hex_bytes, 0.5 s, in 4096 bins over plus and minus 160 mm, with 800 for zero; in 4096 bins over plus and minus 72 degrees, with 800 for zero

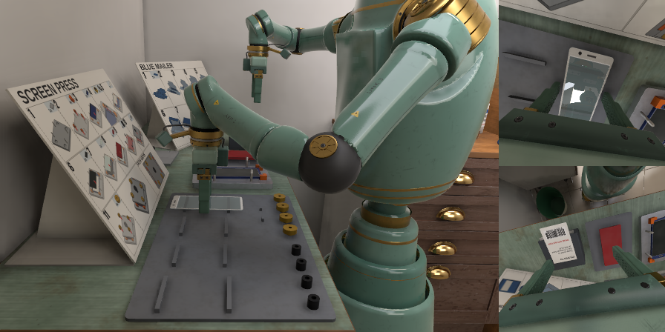R 28 151 1179, 0 100 0, 5 0 -100, 110. L -78 311 720, 0 100 0, -6 0 100, 79. Base. Camera 334, 2 31 95, 100 -5 0

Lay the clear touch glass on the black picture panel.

80080080080080080000080480180B7FF7FE80456A800800800
